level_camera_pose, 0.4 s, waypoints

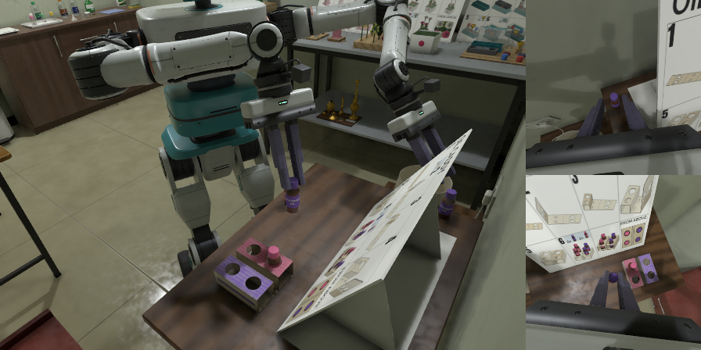R 39 397 540, 16 93 -33, -90 0 -44, 19. L 393 476 647, 43 74 -51, -77 0 -64, 42. Camera 582, -3 58 82, 100 5 0
R510599385516593467410500456019 L598619412543574449423500436042

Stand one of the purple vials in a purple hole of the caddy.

R492601357508593463402500479001
